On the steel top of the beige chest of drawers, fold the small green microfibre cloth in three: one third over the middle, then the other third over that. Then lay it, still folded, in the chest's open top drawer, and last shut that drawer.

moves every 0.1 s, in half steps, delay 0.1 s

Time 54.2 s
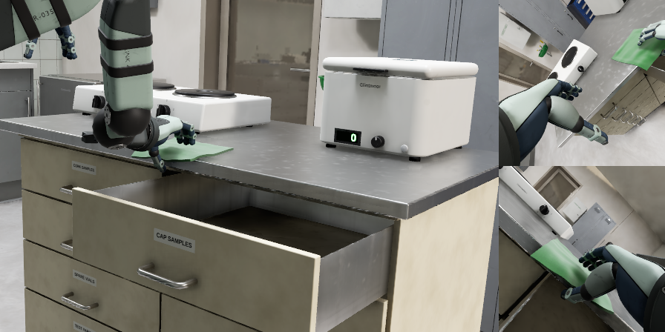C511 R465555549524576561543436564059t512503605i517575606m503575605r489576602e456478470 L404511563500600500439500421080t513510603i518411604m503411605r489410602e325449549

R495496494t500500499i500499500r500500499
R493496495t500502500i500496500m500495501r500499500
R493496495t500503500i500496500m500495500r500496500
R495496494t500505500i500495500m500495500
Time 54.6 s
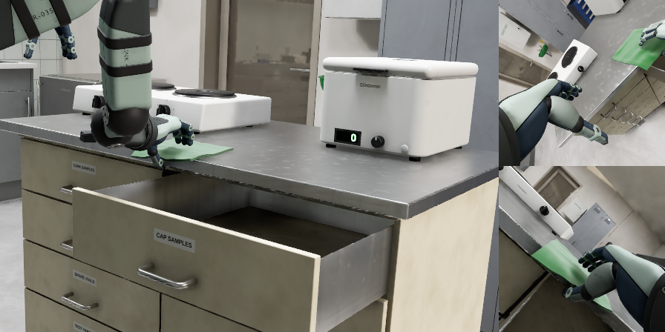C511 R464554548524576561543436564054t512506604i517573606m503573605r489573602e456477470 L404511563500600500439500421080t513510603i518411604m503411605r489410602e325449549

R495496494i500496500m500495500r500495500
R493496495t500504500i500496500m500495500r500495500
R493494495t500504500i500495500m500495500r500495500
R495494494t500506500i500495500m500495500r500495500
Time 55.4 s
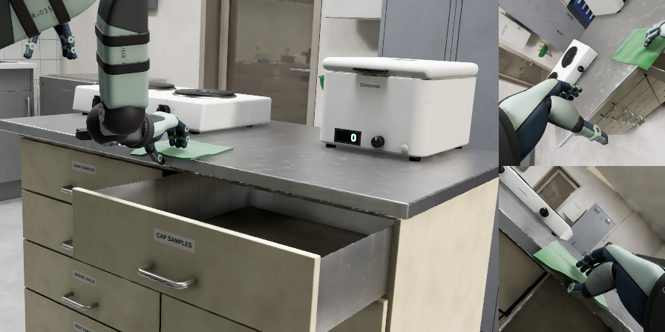C511 R463553546524576561543436564030t513517605i517560606m503560605r489560602e456476468 L404511563500600500439500421080t513510603i518411604m503411605r489410602e325449549

R495496494t500504500i500494500m500494500r500495500
R495496494t500504500i500494500m500494500r500495500
R493496495t500505500i500494500m500494500r500495500
R493496495t500505500i500494500m500494500r500495500
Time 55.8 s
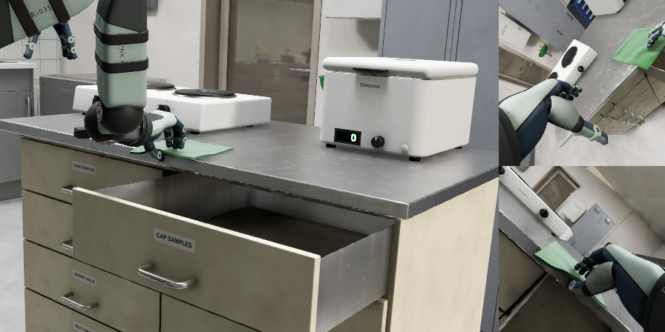C511 R462552545524576561543436564020t513521605i517553606m503554606r489555602e456476468 L404511563500600500439500421080t513510603i518411604m503411605r489410602e325449549

R495496494t500505500i500493500m500494500r500495500
R496496496t500505500i500493500m500494500r500495500
R496494496498500500500t500505500i500493499m500494500r500494500
R494494501494500503500t500505500i500493498m500494499r500494500
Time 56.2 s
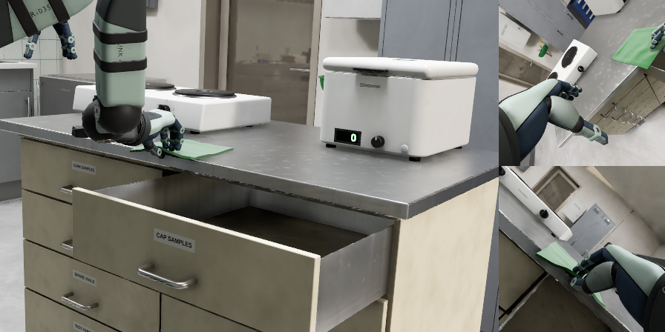C511 R462552544524576561543436564007t513527605i517546606m503546606r489549602e456476467 L404511563500600500439500421080t513510603i518411604m503411605r489410602e325449549

R497488506487500508500t500505500i500494498m500494499r500494500e453436511
R501482510477502511500t500506500m500495500r500494500e428414518
R507476511465504514500t500507500r500495500e410412520
R514472517456506519500t501513496i499494498m500497498
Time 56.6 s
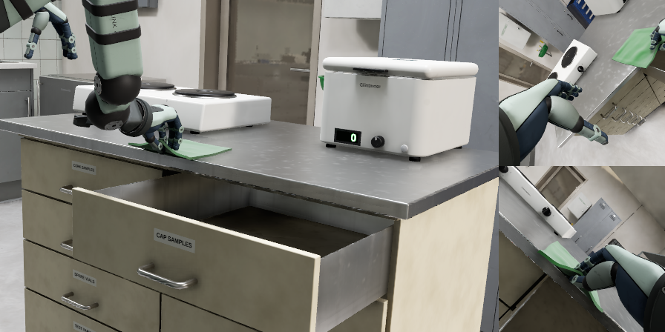C511 R462550545520582553545444570000t513529606i518542605m503540606r489541603e447464469 L405511563500600500439500421080t513510603i518411604m503411605r489410602e325448549

R521472522450510522500t503528488i498485493m501492495
R521476526446508522500t505539478i497477488m502487492
R519484528446506522500t506540476i497477487
R519492528448504524500
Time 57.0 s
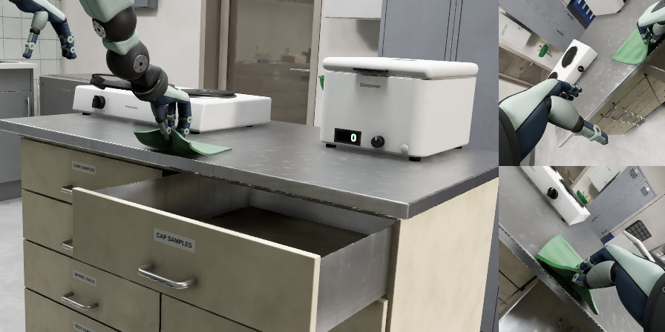C511 R465546549508597521554478581000t513531606i518541605m504540606r489538603e430452474 L404511563500600500439500421080t513510603i518411604m503411605r489410602e325449549

R515500528449500528500
R515506526451500532500
R515512525455500531500
R515516523457500529500
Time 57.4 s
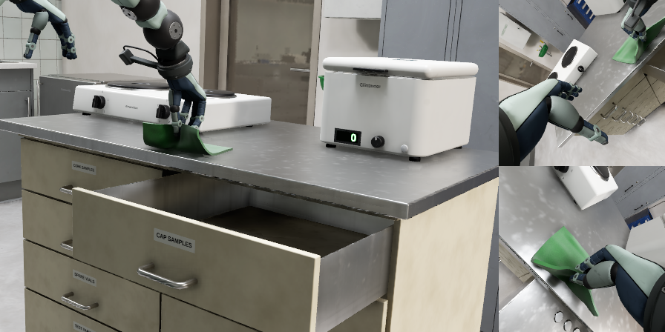C511 R469546555489598483555520581000t513531605i518540605m503538605r489538603e429459486 L404511563500600500439500421080t513510603i518411604m503411605r489410602e325449549

R512514519464500522500
R505510511475500515500
R500504504489500509500
hold
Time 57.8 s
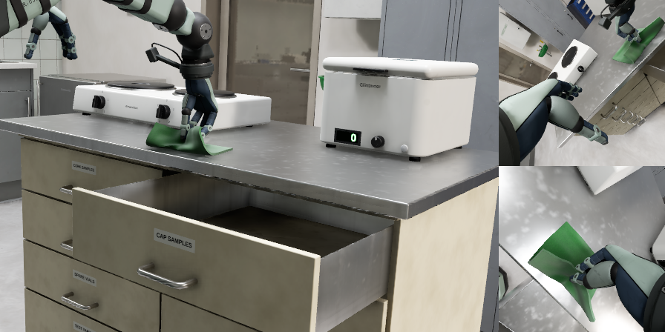C511 R471549558473587459549549572000t513532605i518540605m503538605r489538603e433475499 L404511563500600500439500421080t513510603i518411604m503411605r489410602e325448549

hold
hold
hold
hold
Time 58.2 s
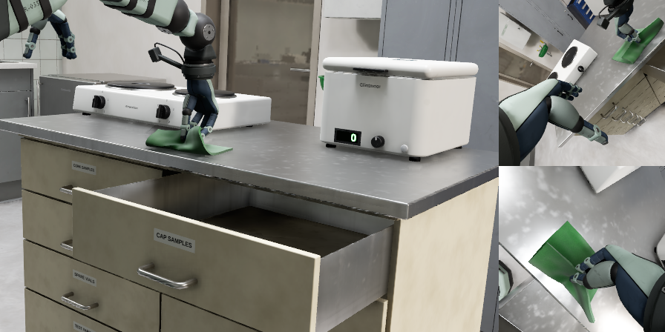C511 R471549558471586458548551571000t513532605i518540605m503538605r489538603e433476500 L404511563500600500439500421080t513510603i518411604m503411605r489410602e324448549

hold
hold
hold
R498498498504500498500
R500498498509500493500t504531484i498485492m501494496r500503500
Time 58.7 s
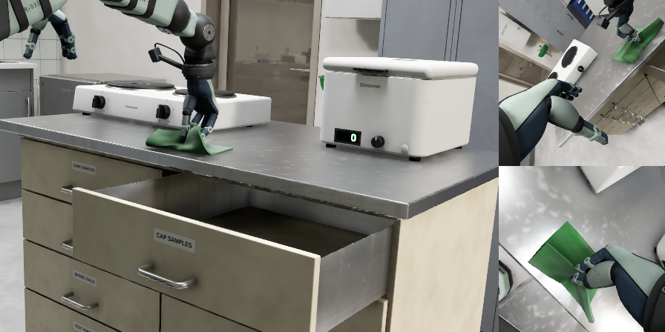C511 R471549558471586458548551571000t513532605i518540605m503538605r489538603e433476500 L404511563500600500439500421080t513510603i518411604m503411605r489410602e324448549

R500498500517500486500t501513494i499499498m500505499r500509500
R500496500524500483500t500497499i500511501m500512501r500516501
R500496498530500481500t500493499i500514501m501513500r500510500
R500496498532500478500t501500500i500503500m502504500r500500499
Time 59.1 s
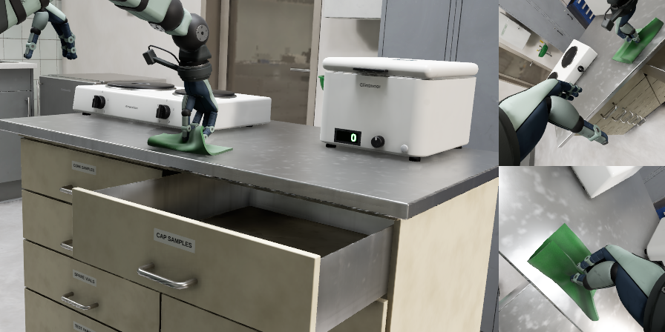C511 R472549559479592468552538576000t512532604i518544605m502543605r489546603e432470496 L404511563500600500439500421080t513510603i518411604m503411605r489410602e325448549

R500496500528498481500t500499501i500501500m501501500r500498499
R502498502522500483500t500499500i500500499m500502500r500502500
R502498502517500488500t500494500i500505500m500506500r500507500
R500498502513500490500t500499500i500501500m500501500r500502500
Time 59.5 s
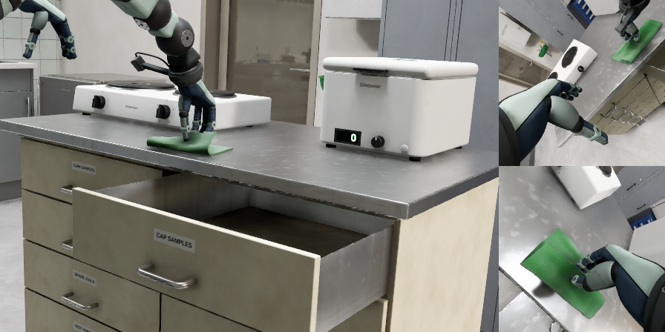C511 R473549560492599488555514582008t513529605i518550605m504549605r489549602e431463490 L404511563500600500439500421080t513510603i518411604m503411605r489410602e325449549

R500496502511498493500t500497500i500502500m500502500r500503500
R500494502509496495500i500501500m500501500
R500488502508492495500t500494500i500505500m500505500r500505500
R500484500504486498500t500499500i500501500m500501500r500501500
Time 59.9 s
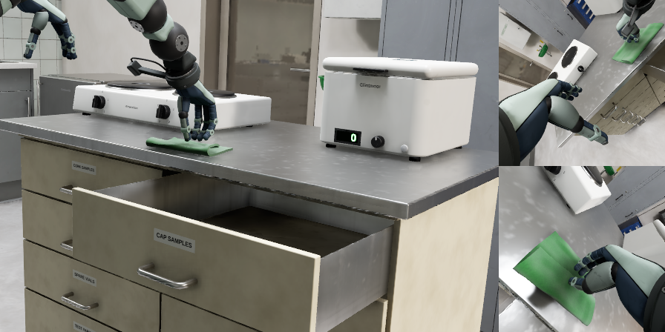C511 R473548561498600497555504584014t512526605i518553605m503553605r489554602e431461488 L404511563500600500439500421080t513510603i518411604m503411605r489410602e325449549

R500482500502478498500t500497500i500503500m500503500r500503500
R498482502500470500500t500495500i500505500m500506500r500505500
R498486502498460500500t500491500i500509500m500509500r500509500
R500492502498452500500t500499500i500501500m500501500r501500500
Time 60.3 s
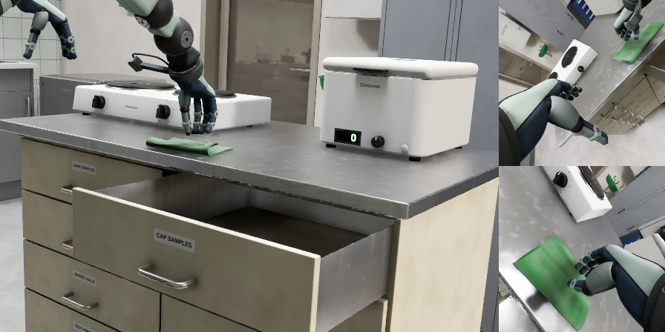C511 R473545562499600498541502591022t512522605i518557605m503557605r489558602e433461485 L404511563500600500439500421080t513510603i518411604m503411605r489410602e325449549

R502496502498446500500t500499500i500501500m500501500r500501500
R502496502498444500500t500497500i500503500m500503500r500503500
R500496502498444500500t500492500i500508500m500508500r500508500
R498498502500442500500m500506500
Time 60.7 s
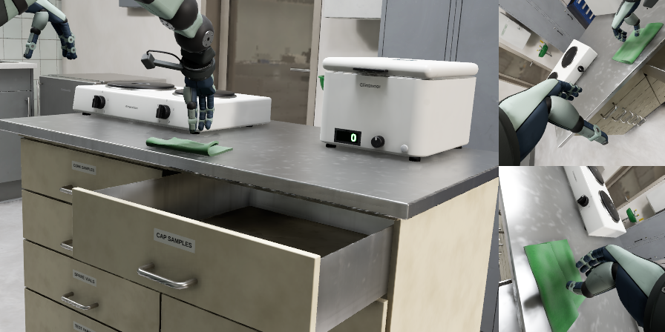C511 R474544562501600497504503600030t512518605i518561605m503561605r489562602e440465484 L404511563500600500439500421080t513510603i518411604m503411605r489410602e325449549

R498500500502442500500
R498504498504442498500i500501500m500501500
R498506498504444498500
R496506498504444498500
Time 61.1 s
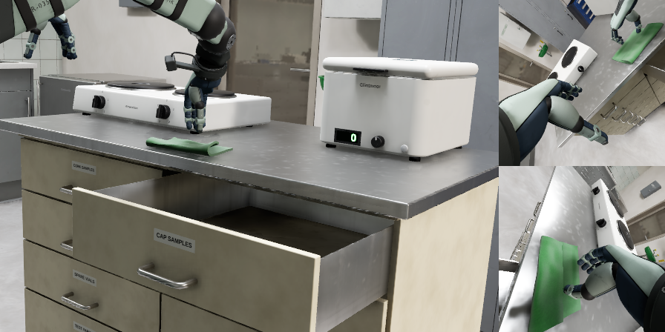C511 R474544563503600499461502592044t512511605i518568605m503567605r490568602e447475485 L404511563500600500439500421080t513510603i518411604m503411605r489410602e325449549

R496506498506446497500
R496504496506450497500
R498502496504462498500
R498502496502476500500
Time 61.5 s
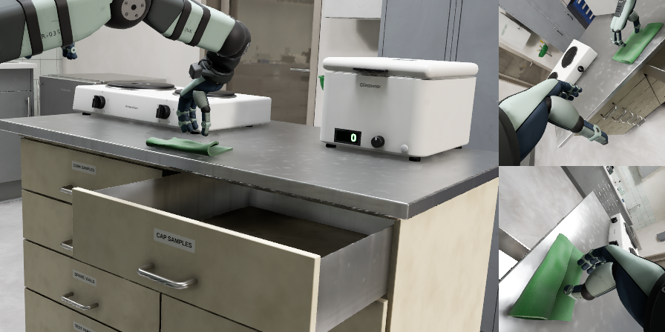C511 R474545563504600504428500570044t512511605i518568605m503567605r490568602e452489488 L404511563500600500439500421080t513510603i518411604m503411605r489410602e324448549

R496500496500488500500
hold
hold
hold
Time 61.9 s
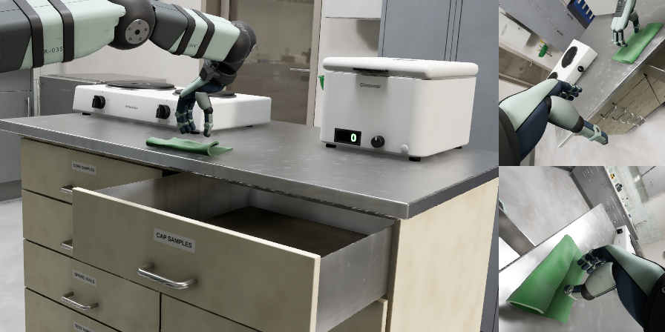C511 R475546563504600505421500561044t512511605i518568605m503567605r490568602e453494489 L404511563500600500439500421080t513510603i518411604m503411605r489410602e324448549

hold
hold
R494498499
hold
hold
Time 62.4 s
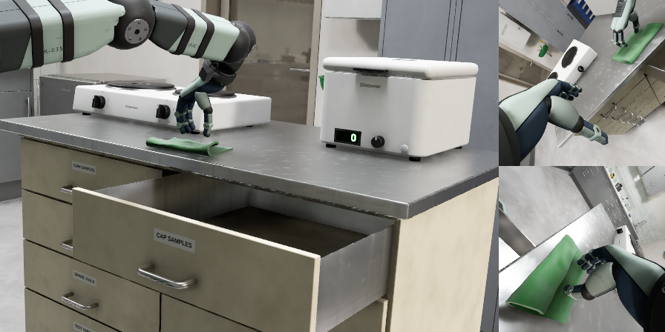C511 R474546563504600505421500561044t512511605i518568605m503567605r490568602e453494489 L404511563500600500439500421080t513510603i518411604m503411605r489410602e324448549

hold
R494506503
R493516507
R493524507
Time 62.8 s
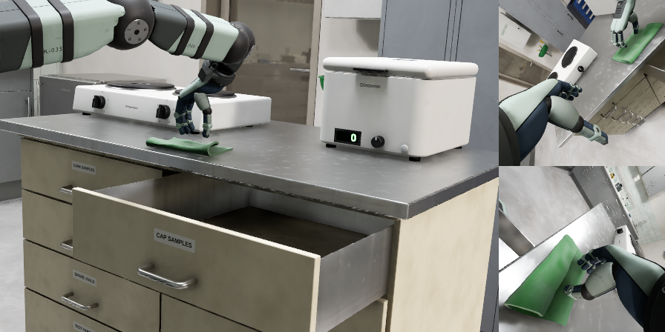C511 R474547564504600505421500561044t512511605i518568605m503567605r490568602e453494490 L404511563500600500439500421080t513510603i518411604m503411605r489410602e325448549

R493528507
R492524505
R494516501
R496510496500506500500
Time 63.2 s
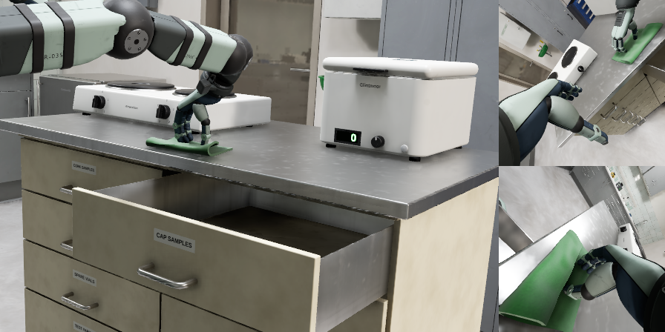C511 R473552565504600506421500561044t512511605i518567605m503567605r490568602e452498492 L404511563500600500439500421080t513510603i518411604m503411605r489410602e325448549

R495508494498516502500
R495508492496534504500
R497508488495548507500
R496508484493558507500i500501500
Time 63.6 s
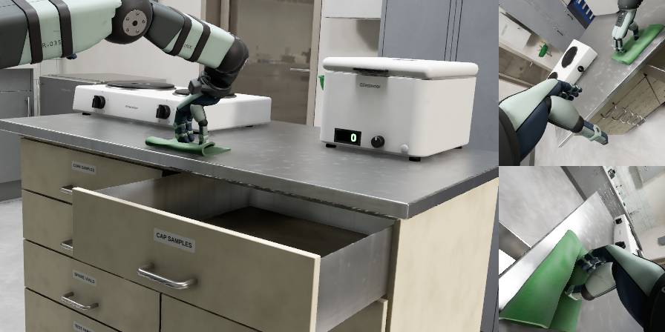C511 R473552565503600504432499574044t512511605i518567605m503567605r490568602e452493490 L404511563500600500439500421080t513510603i518411604m503411605r489410602e325449549

R496508484494564505500t502500500
R496508482496566502500
R496508482498568502500t502500500
R498508482498568500500t502500500
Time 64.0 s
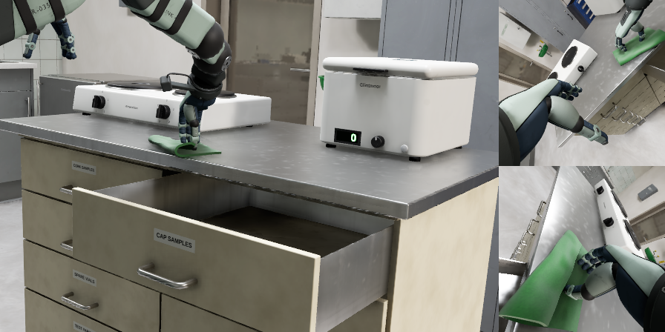C511 R472552562500600501472499596044t512511604i518568605m503568605r490568602e447476486 L404511563500600500439500421080t513510603i518411604m503411605r489410602e325449549

R498508480498568500500e467454492
R496506480498566500500e467462496
R494506483498566500500
R494506483498568500500t501499500
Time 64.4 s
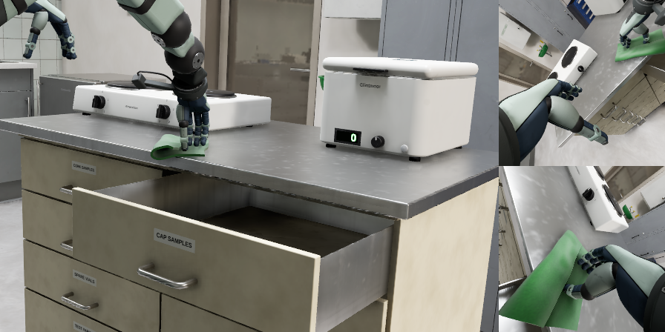C511 R471552559500600501520499598043t513512604i518568605m503568605r490568602e439465483 L404511563500600500439500421080t513510603i518411604m503411605r489410602e325449549

R494506483498568500500
R494506483498566500500
R494506483498566500500t501499500
R494506483500568500500t500498500
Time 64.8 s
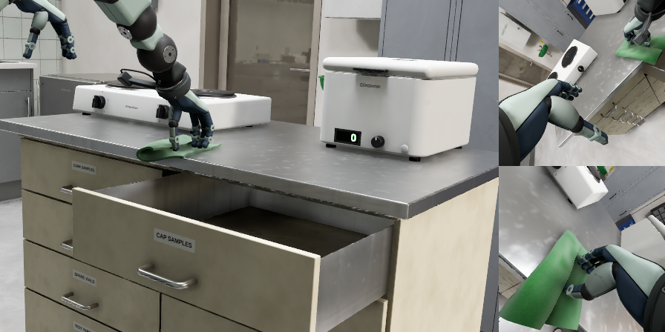C511 R471552556500600501563500577044t513512604i518568605m504568605r490568602e430460486 L404511563500600500439500421080t513510603i518411604m503411605r489410602e325449549

R494506483500568500500i499499500
R492504483498566500500
R492504485498566500500
R494504485500568500500t500499501
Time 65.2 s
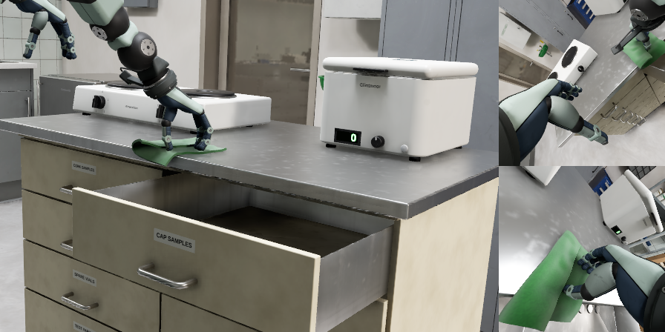C511 R470552553500600500592500539044t513511604i517568605m503568605r490568602e421460493 L404511563500600500439500421080t513510603i518411604m503411605r489410602e325449549

R492504485500568500500
R492504483500566500500i500500501
R492504483500566502500i501500501
R494504485500568502500
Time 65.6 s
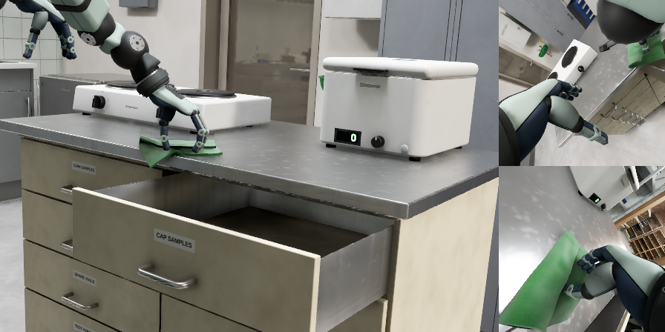C511 R469552550501600501600499491044t513511605i517567606m503568605r490568602e416464500 L404511563500600500439500421080t513510603i518411604m503411605r489410602e325449549

R494506487498568500500
R492506487498566500500
R492504485500562502500t500500499
R494506487500552502500i500501499
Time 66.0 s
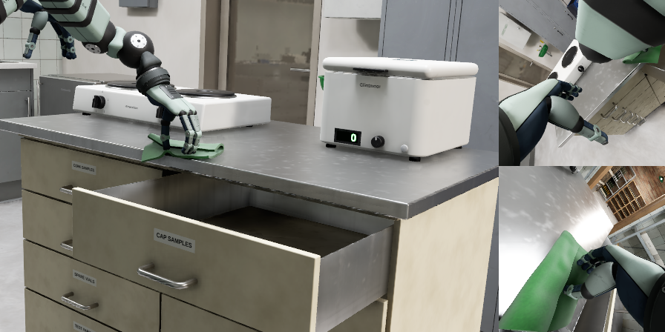C511 R468552548500600500584500446044t512510605i518567606m503568605r490568602e413473508 L404511563500600500439500421080t513510603i518411604m503411605r489410602e325449549

R495506489500540500500
R495504492500524500500m499500501
R495502494
R495494494i499501500
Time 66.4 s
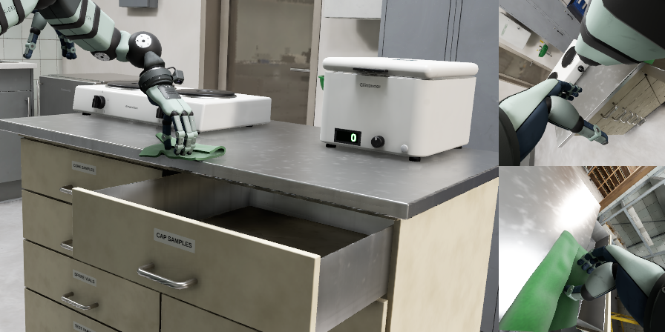C511 R468552546501600500568499427044t512510604i518567605m503567605r490568602e412481513 L404511563500600500439500421080t513510603i518411604m503411605r489410602e325449549

R495482492500494502500t501501500
R495466491500482502500
R492454487500472500500t500501500m501500499
R492458487500470500500
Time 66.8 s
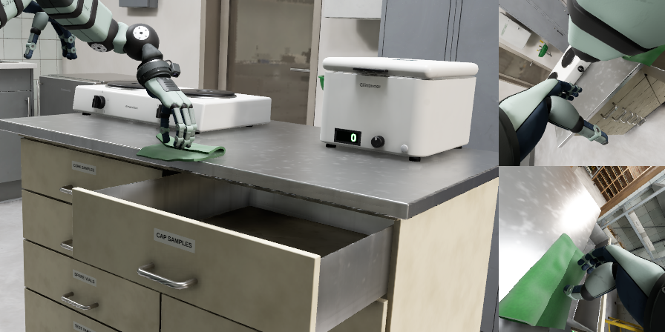C511 R467548545500600500574500433044t513511604i517568605m503568606r490568602e412477511 L404511563500600500439500421080t513510603i518411604m503411605r489410602e325449549

R493472489500476500500
R497486494500486500500
R498496498
hold
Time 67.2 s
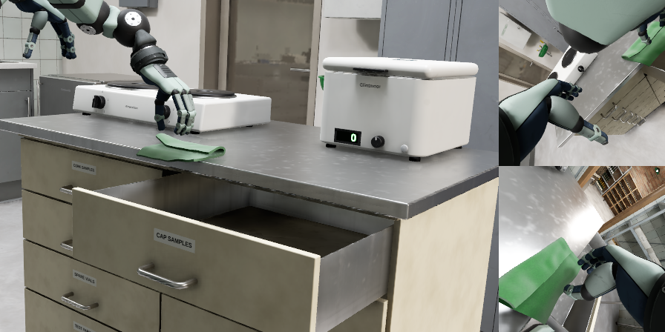C511 R466542544500600500584500445044t513511604i517568605m504567605r490568602e411467505 L404511563500600500439500421080t513510603i518411604m503411605r489410602e325449549

hold
hold
hold
R502498496
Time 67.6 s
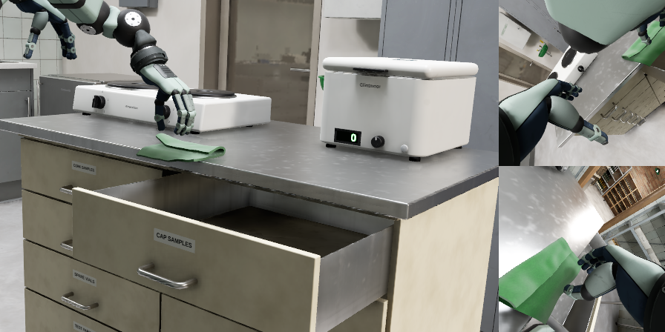C511 R466543544500600500584500445044t513511604i517568605m504567605r490568602e411467505 L404511563500600500439500421080t513510603i518411604m503411605r489410602e325449549

R504500496
hold
hold
R500498496
hold
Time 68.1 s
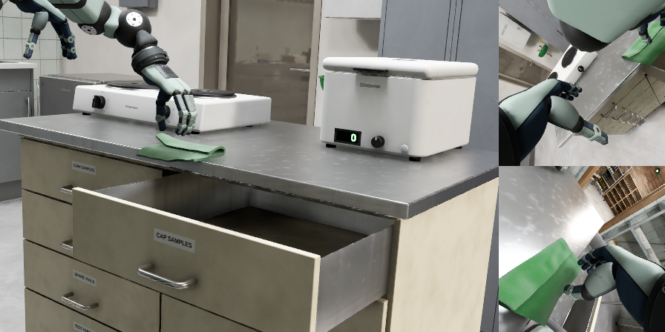C511 R467543544500600500584500445044t513511604i517568605m504567605r490568602e411467505 L404511563500600500439500421080t513510603i518411604m503411605r489410602e325449549

R498498496500496498500
R498500496500488498500
R495502494500474496500
R493502493499458494500
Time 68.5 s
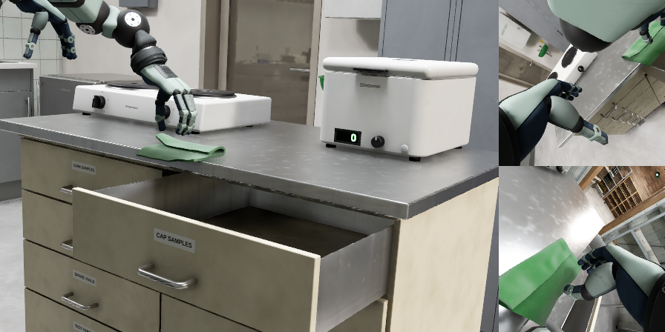C511 R467543543501600499586499448044t513511604i517568605m504567605r490568602e411466504 L404511563500600500439500421080t513510603i518411604m503411605r489410602e325449549

R493502489499446490500t500498500i501502500m500502500r500502500
R493504489499440490500
R491504489499438490500
R491504489499438490500
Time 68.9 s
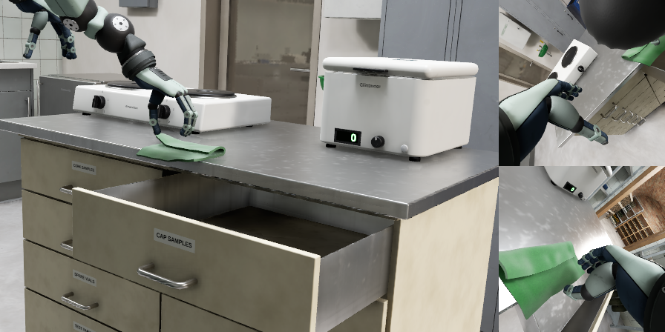C511 R465544542507600500598493483046t513510604i518569605m504569605r490569602e411458496 L404511563500600500439500421080t513510603i518411604m503411605r489410602e325449549

R491506489503438488500t500497500i500502500m500502500r500502500
R493506489508440483500
R495508489514444478500m500502500r500502500
R495510489519446476500
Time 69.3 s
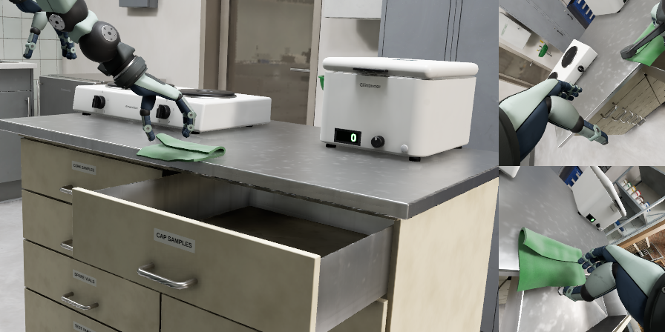C511 R464545540515599507594483528050t513508604i518571605m504570605r490571602e413451487 L404511563500600500439500421080t513510603i518411604m503411605r489410602e325449549

R493512491523446475500t500498500i500502500m500502500r500502500
R493514491525446475500t500496500i500504500m500504500r500504500
R495516491526456479500m500504500
R499512492520472484500
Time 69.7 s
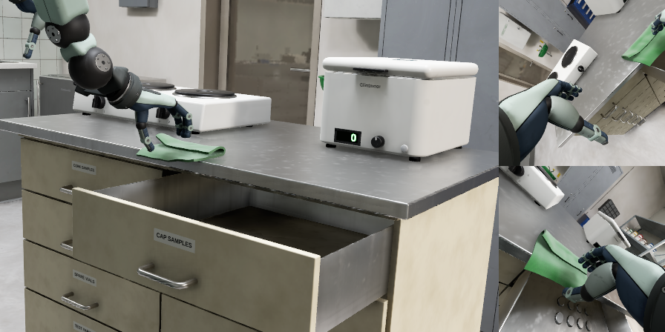C511 R463547539525592531572461558054t512506604i518573605m504573605r490573602e422451480 L404511563500600500439500421080t513510603i518411604m503411605r489410602e325449549

R500512496515484488500
R496512500511486491500
R496512500511488493500e571544470
R496514500511486493500e577558469
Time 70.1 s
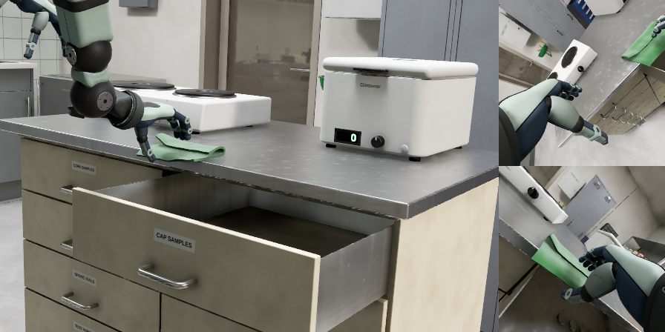C511 R463550539527585546558448562059t512504604i518575605m503575605r490576602e437457474 L404511563500600500439500421080t513510603i518411604m503411605r489410602e325449549

R500514502513486490500e576574481
R507514509517488488500e576594496
R512516515519490488500e571606502
R516512520513492490500
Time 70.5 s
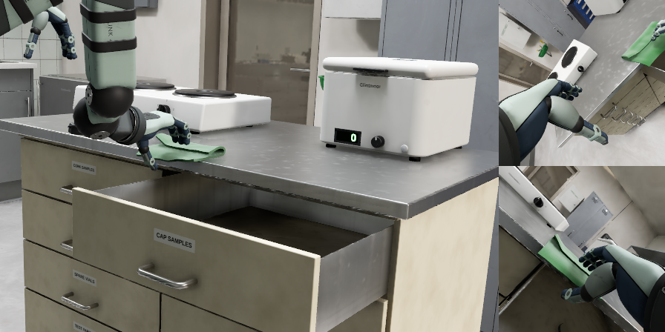C511 R463553539528578556550438561059t512503604i518575605m503575605r490576602e452472470 L404511563500600500439500421080t513510603i518411604m503411605r489410602e325449549

R519502526
R513496525
R508496517502500500500
R503498508
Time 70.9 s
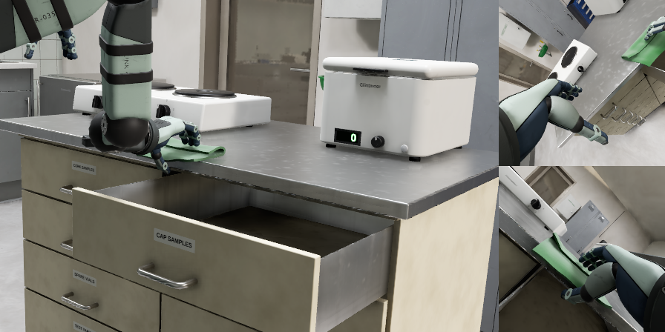C511 R468555544530574561545433559059t512503604i518575605m503575605r490576602e456479471 L404511563500600500439500421080t513510603i518411604m503411605r489410602e325449549

hold
hold
hold
hold
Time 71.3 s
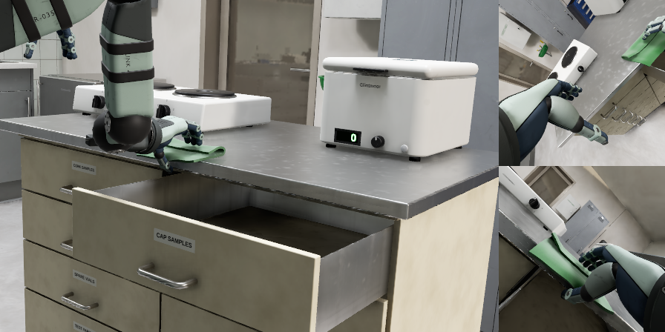C511 R469555545530573561545433559059t512503604i518575605m503575605r490576602e456479471 L404511563500600500439500421080t513510603i518411604m503411605r489410602e325449549

hold
R496500500
R494500503
hold
hold
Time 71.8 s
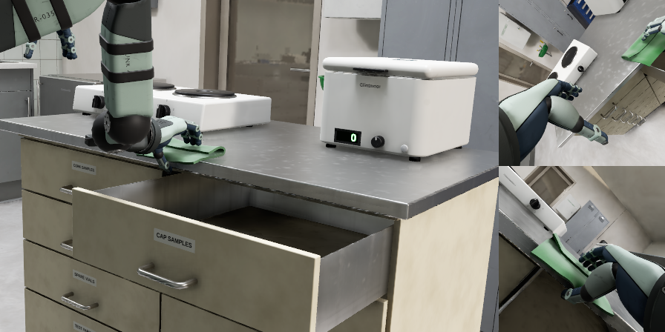C511 R468555546530573561545433559059t512503604i518575605m503575605r490576602e456479472 L404511563500600500439500421080t513510603i518411604m503411605r489410602e325449549

hold
hold
R496498496t500503500i500497500m500498500r500499500
Rt500504500m500499500r500495500
R495496494t501511500i499494500m500497500r500493500
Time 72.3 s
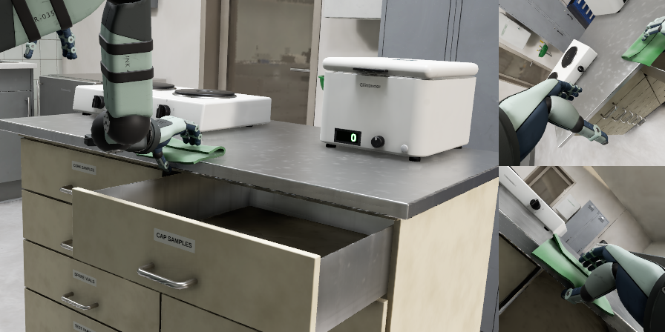C511 R468555546529573561545433559057t512505604i518574605m503575605r490575602e456479472 L404511563500600500439500421080t513510603i518411604m503411605r489410602e325449549

R495496494t500504500i500497500r500498500
R493496495t500503500i500496500m500495500r500498500
Rt500501500i500496500m500495500r500497500
R495496494t500503500i500495500m500495500r500495500
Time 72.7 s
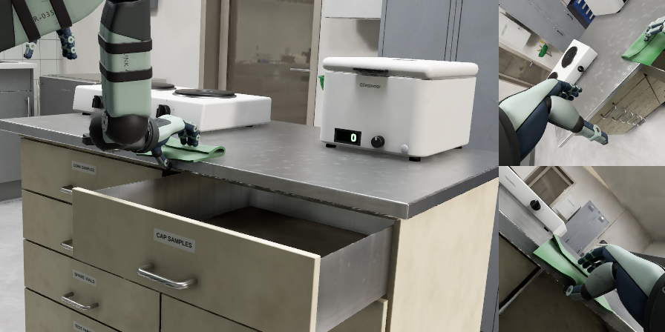C511 R467554545530573561545433559047t513511604i518569605m504571605r490571602e456479471 L404511563500600500439500421080t513510603i518411604m503411605r489410602e325449549

R493496495t500504500i500495500m500495500r500495500
R493496495t500504500i500495500m500495500r500495500
R493496495t500504500i500496500m500495500r500495500
R495496494t500504500i500496500m500495500r500495500
